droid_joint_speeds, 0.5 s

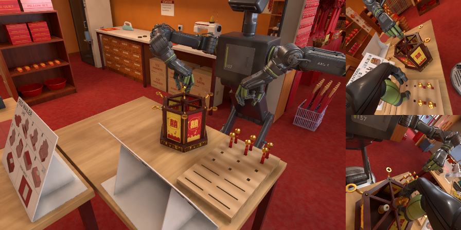R joints 108 28 -101 77 141 -80 -74, 467 -64 238, 0 0 -100, -49 87 0, 17, tips 15 29 124, 25 62 126, 6 61 125, -10 43 56, -22 41 51. L joints 108 71 -92 119 110 -65 -13, 400 219 237, 0 1 -100, -49 87 1, 24, tips 15 -27 124, 24 -67 125, 6 -66 126, -10 -40 66, -22 -39 60. Torso joints 408. Base. Camera 1169 531 626, -63 -59 -50, -68 73 0

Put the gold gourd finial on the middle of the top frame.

[-0.07, -0.08, 0.01, -0.06, -0.04, 0.02, -0.04, 0.97, 0.000, 0.000, 0.000, 0.000, 0.000, 0.000, 0.000, 0.000, 0.000, 0.000, 0.000, 0.000, 0.000, 0.000, 0.000, 0.00, 0.00, 0.00, 0.00, 0.00, 0.00, 0.00, 0.75, 0.000, 0.000, 0.000, 0.000, 0.000, 0.000, 0.000, 0.000, 0.000, 0.000, 0.000, 0.000, 0.000, 0.000, 0.000, 0.000, 0.000, 0.000, 0.000]
